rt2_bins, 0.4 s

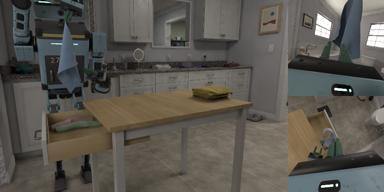R 502 -18 1220, 33 -40 -85, -24 -91 34, 2. L 487 75 967, 61 -65 44, -73 -69 0, 30. Base. Camera 1630 -150 1017, -87 45 -18, 46 89 -1

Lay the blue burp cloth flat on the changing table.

0 128 128 128 128 128 128 253 138 126 132 125 125 110 178 128 128 128
